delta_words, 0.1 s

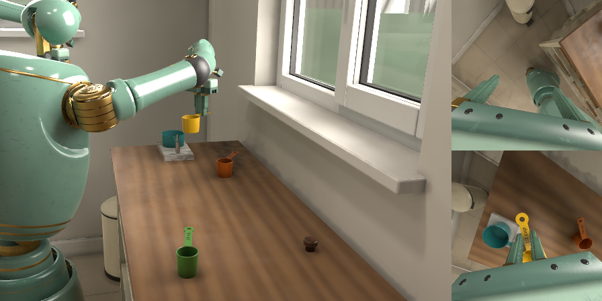R -78 382 1644, 1 100 0, 84 -1 -54, 15. L -598 296 1684, 0 100 0, 80 0 -61, 110. Base. Camera 541, 1 30 95, 100 -3 0

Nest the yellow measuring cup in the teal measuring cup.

R left 6 near 1 cw 9 close 6 L right 0 B500500500
